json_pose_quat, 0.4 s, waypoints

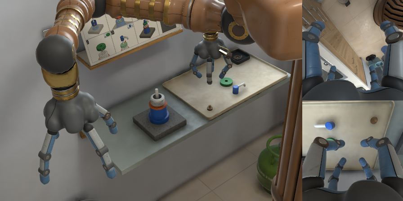R 578 169 102, 0 0 -100, 39 92 0, 71, tips 0 -45 179, 46 0 179, 0 46 179, -46 0 179. L -65 729 400, 0 0 -100, 57 -82 0, 195, tips 0 110 179, 110 0 179, 0 -110 179, -110 0 179. Camera -844 660 1107, 79 -12 -60, -21 -97 -8
{"right": {"position": [0.578, 0.169, 0.102], "rotation": [0.000, -0.200, -0.980, 0.002], "gripper": 0.071, "thumb": [0.000, -0.045, 0.179], "index": [0.046, 0.000, 0.179], "middle": [0.000, 0.046, 0.179], "ring": [-0.046, 0.000, 0.179]}, "left": {"position": [-0.065, 0.729, 0.400], "rotation": [0.001, -0.954, -0.299, 0.001], "gripper": 0.195, "thumb": [0.000, 0.110, 0.179], "index": [0.110, 0.000, 0.179], "middle": [0.000, -0.110, 0.179], "ring": [-0.110, 0.000, 0.179]}}

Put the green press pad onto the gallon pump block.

{"right": {"position": [0.622, 0.079, 0.053], "rotation": [0.000, -0.200, -0.980, 0.004], "gripper": 0.072, "thumb": [0.000, -0.046, 0.179]}}
